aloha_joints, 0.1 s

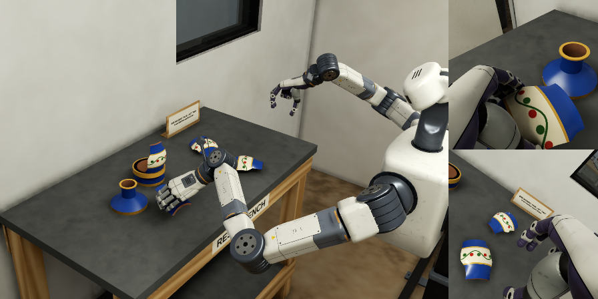R joints 82 47 -54 108 -120 87 -130, 596 -190 1118, 14 11 -98, 99 5 15, 59, tips 15 9 124, 24 81 126, 6 84 125, -10 40 66, -21 39 60. L joints 54 32 -48 89 11 -94 111, 706 272 928, 49 -14 -86, -34 -94 -4, 85, tips 16 8 124, 21 -97 126, 4 -87 125, -13 -95 122, -28 -89 109. Torso joints 655. Base. Camera -218 1292 1879, 51 -71 -49, -80 -60 4
[0.951, 0.557, -0.829, 1.555, 0.195, -1.634, 1.934, 0.88, 0.016, 0.008, 0.124, 0.021, -0.097, 0.126, 0.004, -0.087, 0.125, -0.013, -0.095, 0.122, -0.028, -0.089, 0.109, 1.428, 0.823, -0.947, 1.890, -2.088, 1.524, -2.262, 0.61, 0.015, 0.009, 0.124, 0.024, 0.081, 0.126, 0.006, 0.084, 0.125, -0.010, 0.040, 0.066, -0.021, 0.039, 0.060, 0.655, 0.000, 0.000, 0.000]

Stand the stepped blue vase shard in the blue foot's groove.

[0.972, 0.558, -0.796, 1.594, 0.282, -1.591, 1.854, 0.73, 0.015, -0.011, 0.127, 0.021, -0.088, 0.127, 0.004, -0.080, 0.125, -0.013, -0.094, 0.122, -0.028, -0.087, 0.110, 1.314, 0.922, -0.898, 1.977, -2.124, 1.324, -2.261, 0.49, 0.015, 0.016, 0.124, 0.024, 0.078, 0.125, 0.006, 0.080, 0.125, -0.010, 0.041, 0.066, -0.021, 0.039, 0.061, 0.655, 0.000, 0.000, 0.000]
